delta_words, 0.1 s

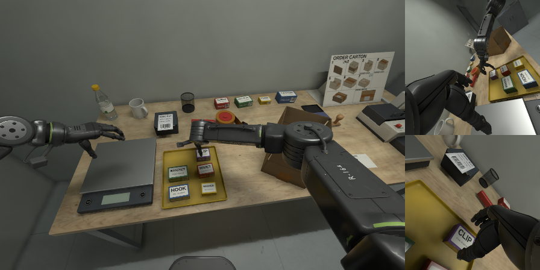R -11 576 429, 12 99 -9, -13 11 99, 63, tips 12 2 105, 17 77 106, 3 77 106, -10 78 102, -23 76 91. L -299 406 307, 21 97 15, -79 26 -56, 81, tips 13 10 103, 18 -89 104, 3 -90 105, -10 -90 102, -23 -88 86. Base. Head 0 49. Camera 1538, 0 75 66, 100 0 0

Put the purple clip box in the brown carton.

R down 31 tipaway 0 close 1t500500500i500501500m500501500r500500500l499503498 L right 1t500500500i500500500m500500500r500501501l500500500 B500500500 E500500
